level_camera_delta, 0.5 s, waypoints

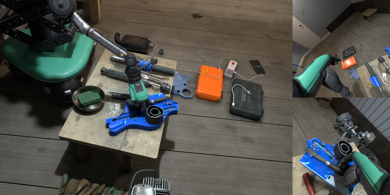R 48 877 761, 3 99 15, 40 13 -91, 22, tips 15 28 124, 24 65 124, 6 66 125, -10 43 56, -22 42 51. L 90 503 1139, 0 100 0, -100 0 8, 96, tips 15 12 123, 21 -106 124, 4 -106 125, -13 -107 122, -28 -104 102. Camera 929, 6 74 67, 100 -8 0

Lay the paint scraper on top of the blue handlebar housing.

R479425506500500500540t500479500i500523501m500521500r500499504l500498504 L500500500
